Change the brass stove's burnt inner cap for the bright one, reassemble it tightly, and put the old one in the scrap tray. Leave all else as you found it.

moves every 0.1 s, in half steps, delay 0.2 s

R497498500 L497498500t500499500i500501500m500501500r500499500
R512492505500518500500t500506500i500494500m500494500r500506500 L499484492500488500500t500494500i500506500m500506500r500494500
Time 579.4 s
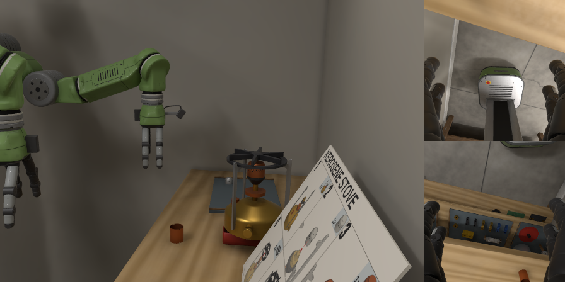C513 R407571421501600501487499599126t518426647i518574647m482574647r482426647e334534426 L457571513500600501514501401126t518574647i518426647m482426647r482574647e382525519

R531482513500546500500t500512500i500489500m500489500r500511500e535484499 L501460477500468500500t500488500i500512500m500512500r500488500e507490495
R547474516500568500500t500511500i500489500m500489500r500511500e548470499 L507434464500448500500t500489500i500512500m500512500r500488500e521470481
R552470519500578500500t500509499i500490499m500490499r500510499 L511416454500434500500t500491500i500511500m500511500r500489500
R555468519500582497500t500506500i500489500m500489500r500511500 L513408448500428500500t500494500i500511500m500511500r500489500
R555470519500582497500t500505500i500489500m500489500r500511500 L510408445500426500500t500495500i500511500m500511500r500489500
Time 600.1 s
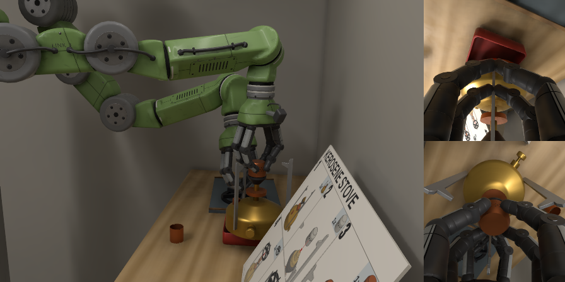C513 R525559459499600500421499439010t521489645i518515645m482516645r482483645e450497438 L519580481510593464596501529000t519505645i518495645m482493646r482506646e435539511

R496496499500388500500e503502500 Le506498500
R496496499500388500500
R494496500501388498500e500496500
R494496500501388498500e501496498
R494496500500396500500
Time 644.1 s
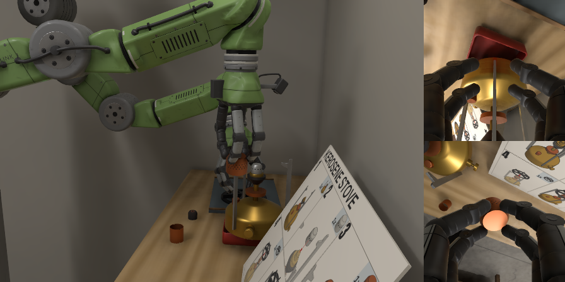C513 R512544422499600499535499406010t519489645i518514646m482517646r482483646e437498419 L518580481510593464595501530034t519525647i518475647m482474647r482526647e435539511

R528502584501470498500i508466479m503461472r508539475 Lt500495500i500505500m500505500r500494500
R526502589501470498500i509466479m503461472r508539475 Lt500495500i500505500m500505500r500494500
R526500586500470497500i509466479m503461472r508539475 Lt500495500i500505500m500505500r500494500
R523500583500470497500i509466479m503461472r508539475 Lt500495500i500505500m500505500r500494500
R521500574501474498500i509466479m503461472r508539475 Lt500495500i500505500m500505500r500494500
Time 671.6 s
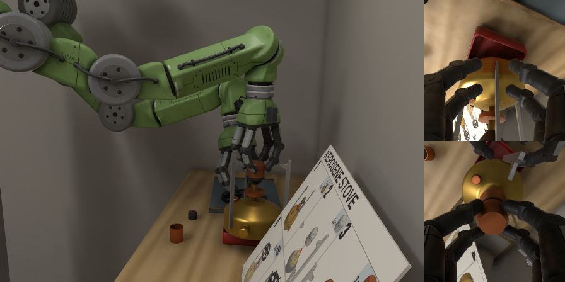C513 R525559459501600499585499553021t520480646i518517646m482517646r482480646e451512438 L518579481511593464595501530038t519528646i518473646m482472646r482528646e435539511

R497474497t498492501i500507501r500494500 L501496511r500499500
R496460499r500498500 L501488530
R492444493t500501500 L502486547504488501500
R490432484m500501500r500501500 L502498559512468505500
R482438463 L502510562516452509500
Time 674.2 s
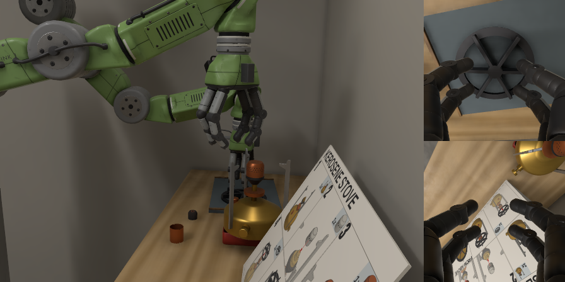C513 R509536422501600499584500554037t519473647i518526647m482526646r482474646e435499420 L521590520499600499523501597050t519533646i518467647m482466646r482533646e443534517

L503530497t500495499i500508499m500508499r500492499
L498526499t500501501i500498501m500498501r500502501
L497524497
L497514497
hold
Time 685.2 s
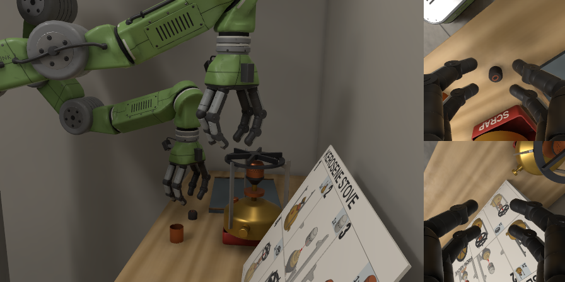C513 R509536422501600499584500554037t519473647i518526647m482526646r482474646e435499420 L484590490499600500567501574041t518529646i518472646m482472647r482529647e410542510

L500528503
L499524502
L497522500
L497512500
hold
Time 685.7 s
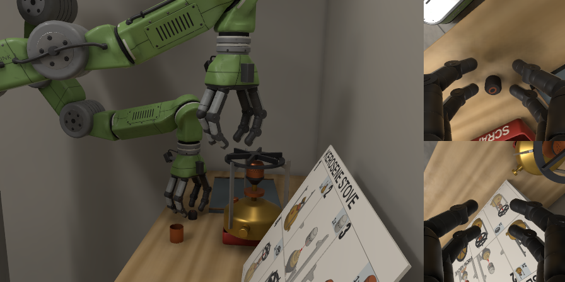C513 R509536422501600499584500554037t519473647i518526647m482526646r482474646e435499420 L484600490499600500567501574041t518529646i518472646m482472647r482529647e410544510

hold
hold
L498500499t500498500i500503500m500503500r500497500
L498502499t500492500i500508500m500508500r500492500
Lt500488500i500512500m500512500r500488500
Lt500488500i500512500m500512500r500488500
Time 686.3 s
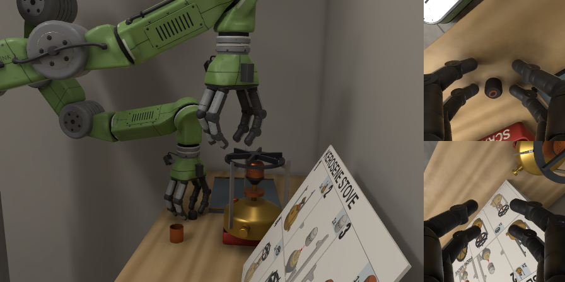C513 R509536422501600499584500554037t519473647i518526647m482526646r482474646e435499420 L484601490499600500567501574038t518527646i518473646m482473647r482527647e409544510

Lt500497500i500503500m500503500r500497500
Lt500497499i500506498m500507498r500493498
Lt500494496i500511495m500513494r500487494
Lt500488494i500518492m500520491r500480491
L497488500t500491496i500514494m500519492r500481492
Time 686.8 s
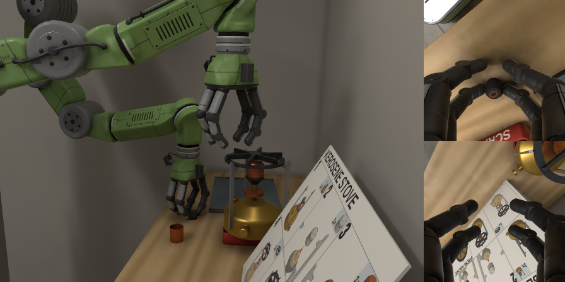C513 R509536422501600499584500554037t519473647i518526647m482526646r482474646e435499420 L484601490499600500567501574011t518514645i518487645m482483646r482518646e409544510

L497476500i500507497
L497466500
L497462500
L499472502
hold
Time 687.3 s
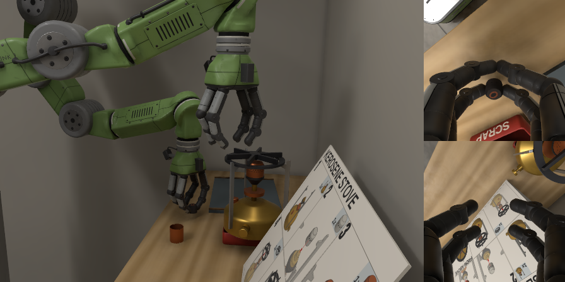C513 R509536422501600499584500554037t519473647i518526647m482526646r482474646e435499420 L484594490499600500567501574000t518508642i518496641m482483646r482517646e410543510

hold
hold
L497498500
hold
hold
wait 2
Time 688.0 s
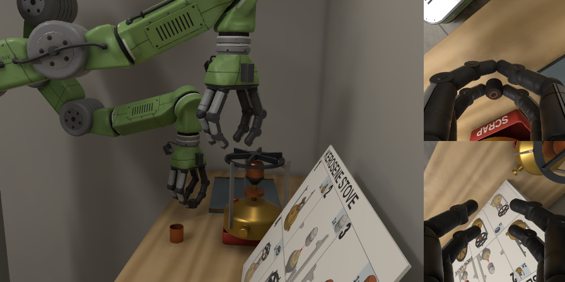C513 R509536422501600499584500554037t519473647i518526647m482526646r482474646e435499420 L484593490499600500567501574000t518508642i518496641m482483646r482517646e410543510

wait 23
L524494497497512497500
L550488491494524495500
L564482490491530492500
L567482489491532492500
L569480491489534491500
L566480491489534491500
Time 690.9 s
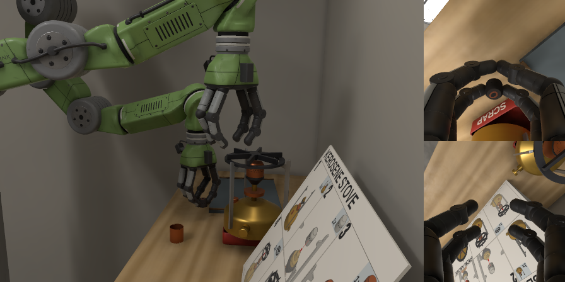C513 R509536422501600499584500554037t519473647i518526647m482526646r482474646e435499420 L493591489501600496577502563000t518508642i518496641m482483646r482517646e417541509

L557486489491530492500
L547494488491524495500
L529508491495514496500
L512522492
L502528491
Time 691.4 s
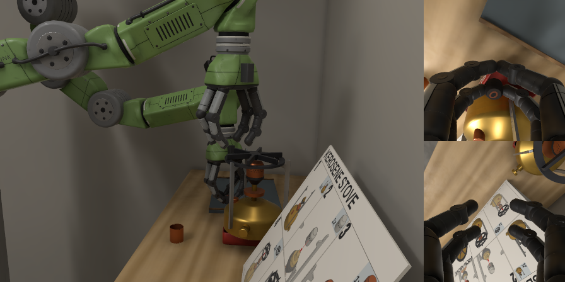C513 R509536422501600499584500554037t519473647i518526647m482526646r482474646e435499420 L510588485504599487592501539000t518508642i518496641m482483646r482517646e431535508

L501524493
L498514496
hold
L497500500
hold
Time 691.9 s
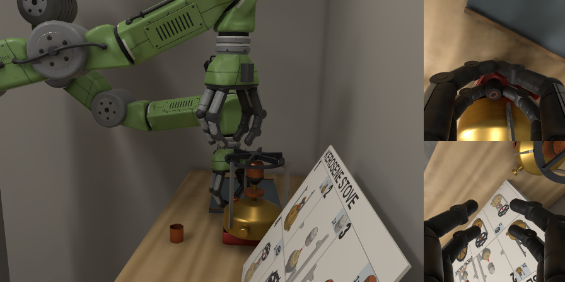C513 R509536422501600499584500554037t519473647i518526647m482526646r482474646e435499420 L513594483505599486593501537000t518508642i518496641m482483646r482517646e432536507

hold
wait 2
L499500502t501500500i500501500m500514494r500486494
Lt500508502i500490503m500504498r500496498
Lt500516504i500481505m500493501r500507501
Lt500516504i500479505m500491501r500509501
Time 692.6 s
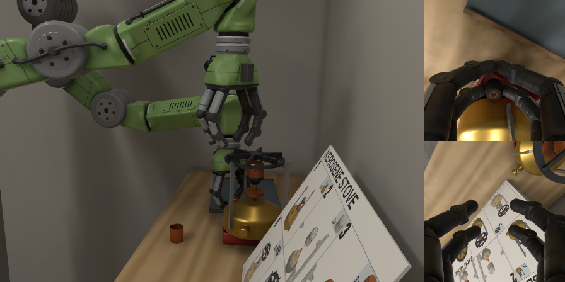C513 R509536422501600499584500554037t519473647i518526647m482526646r482474646e435499420 L513594484505599486593501537000t519509643i518495642m482483646r482517646e432536507

Lm500490501r500510501
Li500493501m500491501r500505501
Lr500502500
L497498500m500499500
L497496500m500501500
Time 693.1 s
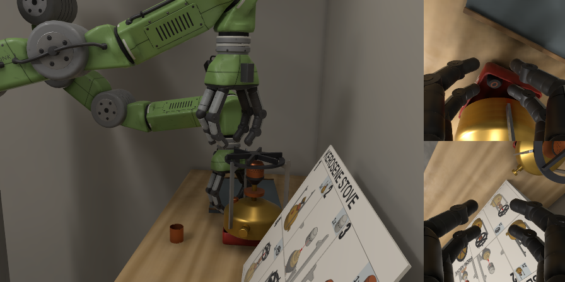C513 R509536422501600499584500554037t519473647i518526647m482526646r482474646e435499420 L513594484505599486593501537036t519526647i518474647m482472647r482526647e432536507

Lm500502500
hold
hold
L497480503
L495460506
L490448512
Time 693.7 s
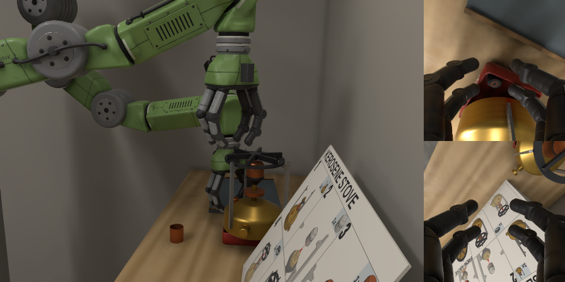C513 R509536422501600499584500554037t519473647i518526647m482526646r482474646e435499420 L512593484505599486593500537036t519526647i518474647m482473647r482527647e432536507

L483446520502500501500
L471438528505500504500
L459430536506500505500
L452422540507500504500
L453422539507500504500
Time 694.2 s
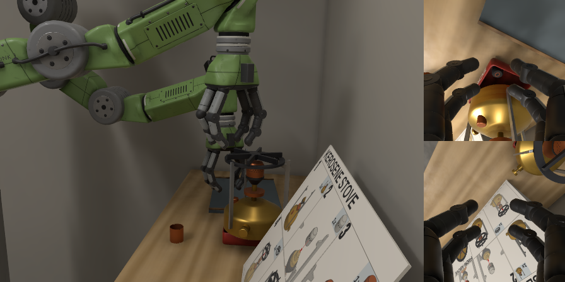C513 R509536422501600500584500554037t519473647i518526647m482526646r482474646e435499420 L507577490504599488593500538036t519526647i518474647m482474647r482527647e428533509

L460436531506500505500
L468456522
L481478513
L493492505503500503500
hold
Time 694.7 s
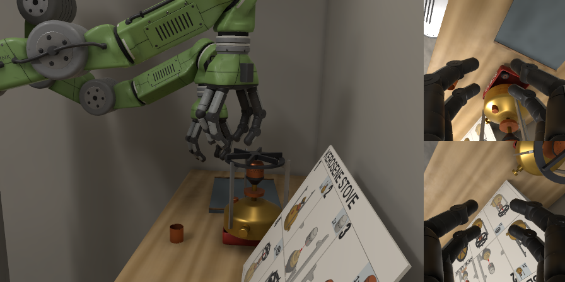C513 R509536422501600499584500554037t519473647i518526647m482526646r482474646e435499420 L498563497503600492593500538036t519526647i518474647m482474647r482527647e423529511

hold
hold
hold
hold
hold
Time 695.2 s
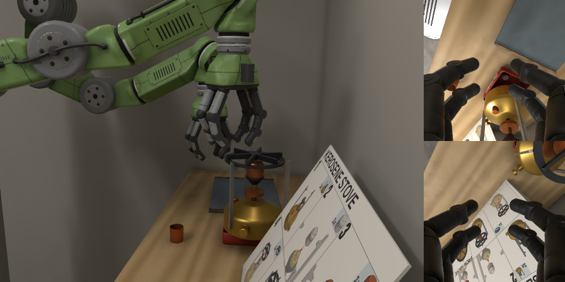C513 R509536422501600499584500554037t519473647i518526647m482526646r482474646e435499420 L498563497502600493593501538036t519526647i518474647m482474647r482527647e423527511

hold
hold
hold
hold
hold
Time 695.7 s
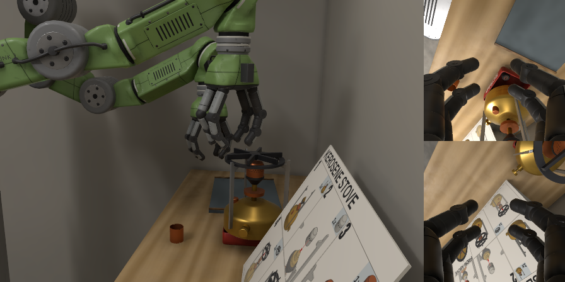C513 R509536422501600499584500554037t519473647i518526647m482526646r482474646e435499420 L498563497502600493593501538036t519526647i518474647m482474647r482527647e423527511

hold
hold
hold
hold
hold
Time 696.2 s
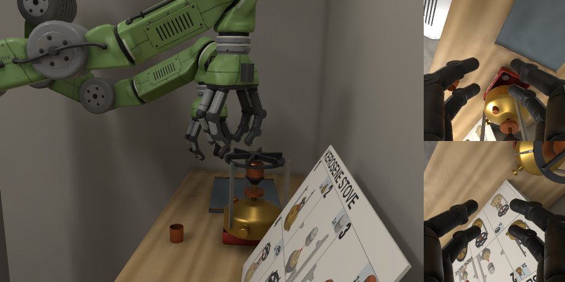C513 R509536422501600499584500554037t519473647i518526647m482526646r482474646e435499420 L498563497502600493593501538036t519526647i518474647m482474647r482527647e423527511

done
